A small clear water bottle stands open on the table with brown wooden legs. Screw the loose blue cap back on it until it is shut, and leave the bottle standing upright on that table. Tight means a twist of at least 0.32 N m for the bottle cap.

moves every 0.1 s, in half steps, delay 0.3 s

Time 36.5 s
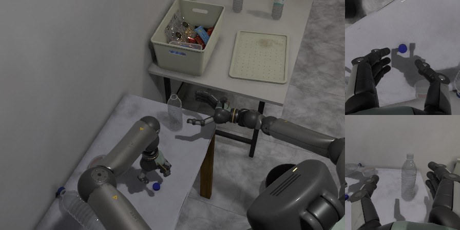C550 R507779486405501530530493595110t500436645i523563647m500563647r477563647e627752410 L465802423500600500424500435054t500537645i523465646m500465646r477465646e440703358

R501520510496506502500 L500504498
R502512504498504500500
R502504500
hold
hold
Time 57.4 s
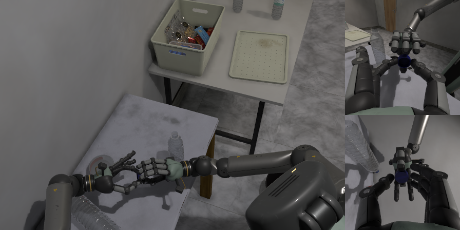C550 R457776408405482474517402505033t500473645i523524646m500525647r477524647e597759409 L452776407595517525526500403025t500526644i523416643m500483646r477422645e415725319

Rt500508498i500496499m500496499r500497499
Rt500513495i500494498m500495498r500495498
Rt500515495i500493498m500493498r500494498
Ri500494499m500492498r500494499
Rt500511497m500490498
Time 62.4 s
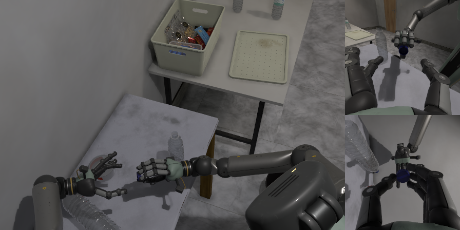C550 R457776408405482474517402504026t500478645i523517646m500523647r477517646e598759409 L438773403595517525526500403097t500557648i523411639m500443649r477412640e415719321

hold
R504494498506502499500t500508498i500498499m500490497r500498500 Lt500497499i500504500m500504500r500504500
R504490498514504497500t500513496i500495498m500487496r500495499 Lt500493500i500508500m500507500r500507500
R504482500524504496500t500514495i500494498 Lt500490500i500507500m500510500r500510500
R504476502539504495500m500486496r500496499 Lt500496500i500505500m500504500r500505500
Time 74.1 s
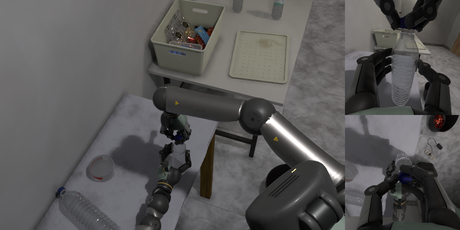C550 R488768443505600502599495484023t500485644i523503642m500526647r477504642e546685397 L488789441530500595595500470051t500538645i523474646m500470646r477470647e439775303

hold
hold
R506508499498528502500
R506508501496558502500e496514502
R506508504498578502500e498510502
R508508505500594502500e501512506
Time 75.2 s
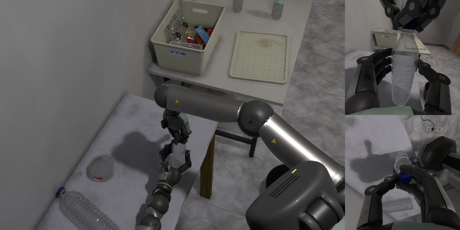C550 R489768444503600496562495422023t500484644i523503641m500525647r477504642e546687397 L488789441530500595595500470051t500538645i523474646m500470646r477470647e439774303

R512506497500602500500e524504522
R512506497500602498500e513502513
R510506497499602494500e506504504
R508506495495602494500t500517492m500469488e498506500
R508506495493600493500e500510502
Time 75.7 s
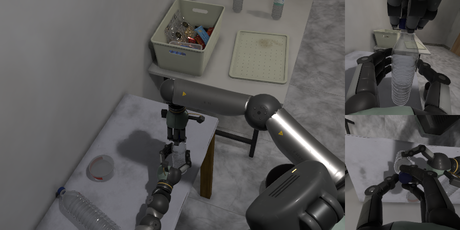C550 R490768445499600495472494404023t500485644i523503641m500526647r477504642e552686402 L488789441530500595595500470051t500538645i523474646m500470646r477470647e439774303

R508506495492602495500e503508506
R508506495492600495500e515506513
R509506493492602497500e524508520
R509506491492604499500e536508527
R507504491492604501500e543512532
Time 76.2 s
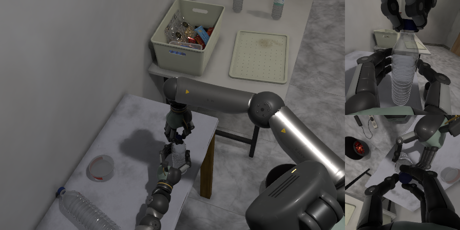C550 R491769444497600491405494468023t500485644i523503641m500526647r477504642e554686404 L488789441530500596596500470051t500538645i523474646m500470646r477470647e439775303

R505504492496604502500t500518492m500468487
R505502492498602500500t500517493i500501501m500469488e538516525
R503502492500602500500m500468487r500499500e529512518
R501502494500602500500e517512511
R499502494498598500500
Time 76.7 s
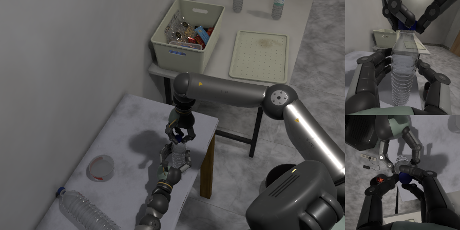C550 R491769442488599492418495557024t500485644i523502641m500526648r477504642e565687411 L488789441531500595595500469050t500538644i523473647m500470647r477470647e439774303

R502502496498564500500
R502500496500528500500t500518492i500498499m500467486
Lt500483497i500508497r500512497
hold
Rt500515494i500500501m500475492
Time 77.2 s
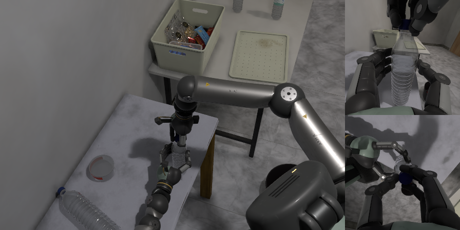C550 R490769442485599503486495599023t500485644i523503642m500526648r477503642e570690415 L488789441531500595595500469050t500538644i523473647m500470647r477470647e438774303

Rt500506498i500501500m500489497
Rt500499500m500500501
Rm500500499r500501500
Rt500499500i500501500m500500499r500502500
Rt500499500i500502500m500499499
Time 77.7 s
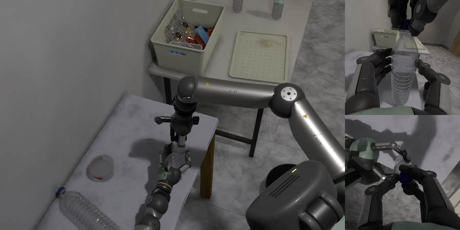C550 R490769441486599504489495599024t500485644i523502642m500527648r477503642e570690415 L488789441531500595595500469050t500538644i523474646m500470647r477470647e438774303

Rt500497500i500504501m500501500r500504501
Rt500492500i500513502m500504499r500510502
Rt500488500i500522504m500507499r500518503
Rt500487501i500531504m500510499r500521504
Rt500486501i500533503m500510499r500521503
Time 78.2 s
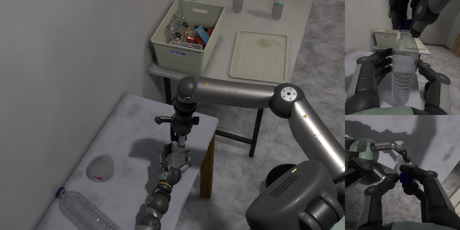C550 R490769441486599504490495599029t500483644i523504641m500530648r477505642e570690415 L488789441530500595595500470050t500538645i523474646m500470646r477470646e439775303

Rt500487501i500522502m500510500r500518502
Rt500487500i500510501m500509500r500515501
Ri500501500m500505500r500510500
Rm500502500
Rm500499500
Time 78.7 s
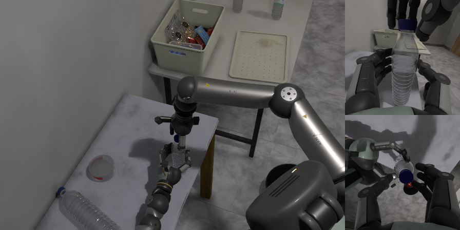C550 R490769441486599504490495599057t500467645i523540646m500542646r477530646e570690415 L488789441529500596596500471050t500538645i523474646m500470646r477471646e439775303

Rm500498500
R504498498m500497500
Rm500497500
R504490498m500496500
R504480498
R506460499m500497500e499466490
R512440497e503448486
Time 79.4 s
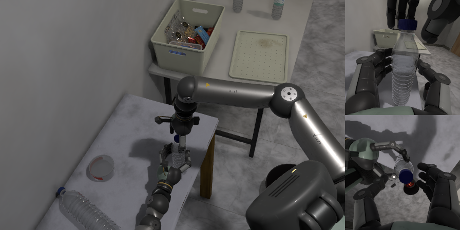C550 R490769441486599504490495599068t500458645i523541646m500544647r477540647e570690415 L488789441530500596596500470050t500538645i523474646m500470646r477471646e439775302

R523424494e515440485 L504492502
R533420493e523442486 L503484508
R541424491e533452491 L502478524
R545438486e538464497 L501476540
R539456487 L499480562
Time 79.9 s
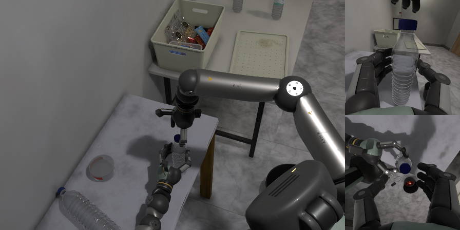C550 R493757441486599504490495599065t500458645i523541646m500541647r477540647e573680412 L488788442530500596596500470050t500538645i523474646m500470646r477471646e439774303

R529472490 L495484578
R516486495 L494488590
L492490592
L492494594e533480587
L494498594e538474592
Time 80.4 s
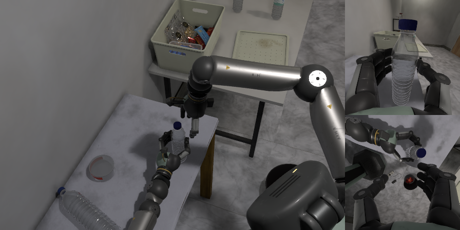C550 R502742438485599504490495599065t500458645i523541646m500541647r477540647e583670412 L487783455530500595595500470050t500538645i523474646m500470646r477471646e442774314

L497502588
L497506582
L498510570
L499514556
L498516542
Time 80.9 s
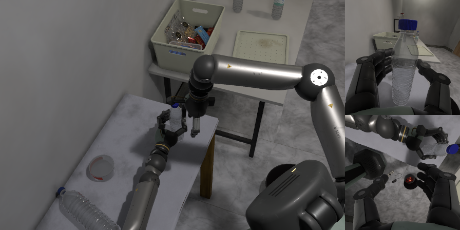C550 R503742439486599504490495599065t500458645i523541646m500541647r477540647e583670412 L485783481530499595595500470050t500538645i523474646m500470646r477471646e452769337

L497516532
L498514518
L499510506
hold
L500500496
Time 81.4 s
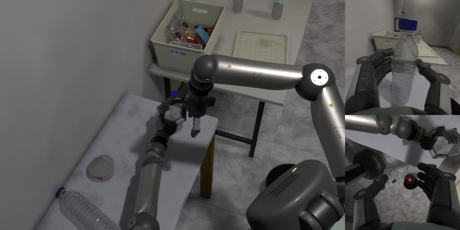C550 R503742439486599504490495599065t500458645i523541646m500541647r477540647e583670412 L484787497530500595595500470050t500538645i523474646m500470646r477471646e464762354

hold
hold
hold
hold
R500500496
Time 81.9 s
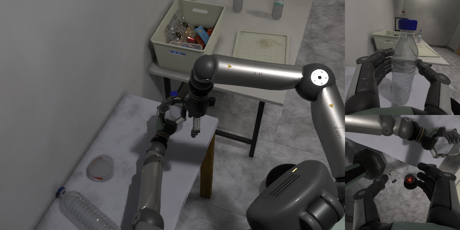C550 R503742439486599504490495599065t500458645i523541646m500541647r477540647e583670412 L484789498530500596596500470050t500538645i523474646m500470646r477471646e467761356

hold
hold
R500498498
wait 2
Lt500490499i500504499m500506499r500506499
Lt500499500i500501500m500501500r500501500
Lt500501500i500499500m500499500r500499500
hold
Lt500500499i500499500m500499500r500499500
Lt500500499i500499500m500499500r500499500
Lt500503500i500495500m500495500r500496500
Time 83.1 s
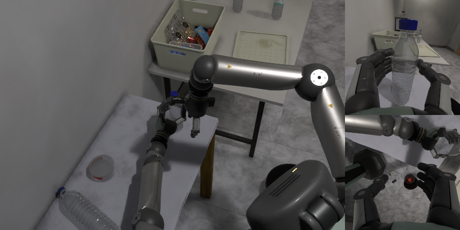C550 R503742438486599504490495599065t500458645i523541646m500541647r477540647e583670412 L484789498530500596596500470054t500541645i523473646m500469647r477469647e467761356

Lt500507500i500486500m500488499r500488499
Lt500512501i500481500m500486500r500486500
Lt500512500i500482500m500486500r500485500
Lt500512500i500486500m500488500r500487500
Lt500511500i500488500m500489500r500488500
Lt500512500i500489500m500488500r500488500
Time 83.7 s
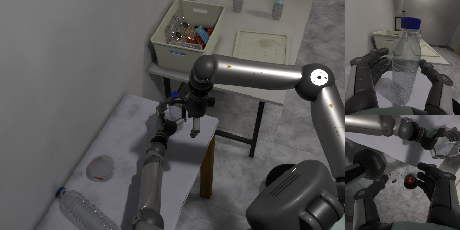C550 R503742438486599504490495599065t500458645i523541646m500541647r477540647e583670412 L484789498530500596596500470074t500549645i523458646m500457646r477458646e467761355

Lt500512500i500488500m500488500r500489500
Li500492500
Lt500504500
Lt500499500r500498500
hold
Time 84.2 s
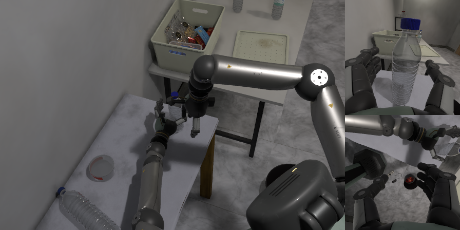C550 R503742438486599504490495599065t500458645i523541646m500541647r477540647e583670412 L484789498530500596596500470108t500565645i523440647m500440647r477440647e467761355

Lt500498500
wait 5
L499496490
L494496477
L487496459
L481490440
L478488428e437522433
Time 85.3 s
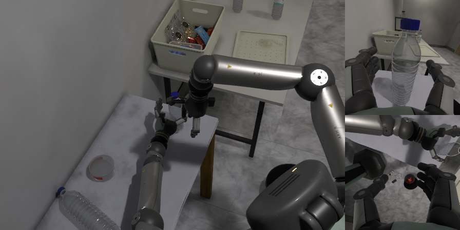C550 R503742438486599504490495599065t500458645i523541646m500541647r477540647e583670412 L484789498530500596596500470110t500565645i523437647m500437647r477437647e466762355

L480488428
L485490443
L491494459
L496496478
L499496490
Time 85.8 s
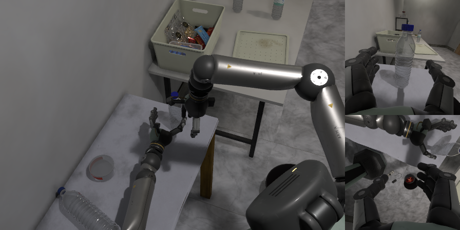C550 R502742438486599504490495599065t500458645i523541646m500541647r477540647e583670412 L479787482529500596596500471110t500565645i523437647m500437647r477437647e451768338

hold
hold
hold
hold
hold
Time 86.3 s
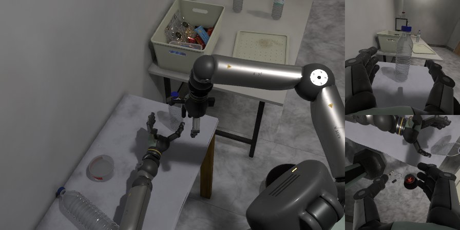C550 R503742438486599504490495599065t500458645i523541646m500541647r477540647e583670412 L477787476529500596596500471110t500565645i523437647m500437647r477437647e448770332

hold
hold
hold
hold
hold
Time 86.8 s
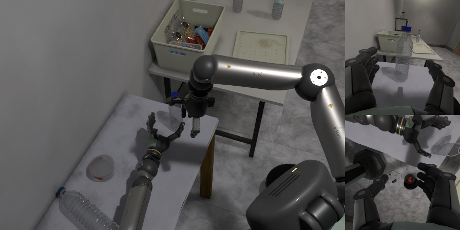C550 R503742438486599504490495599065t500458645i523541646m500541647r477540647e583670412 L477787476530500596596500470110t500565645i523437647m500437647r477437647e448770332

hold
hold
hold
hold
hold
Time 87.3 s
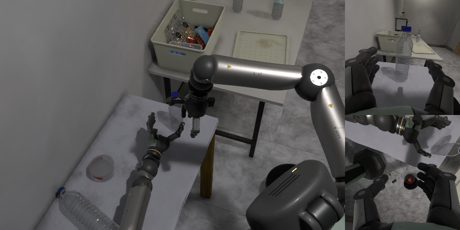C550 R503742438486599504490495599065t500458645i523541646m500541647r477540647e583670412 L477787476530500596596500470110t500565645i523437647m500437647r477437647e448770332

done
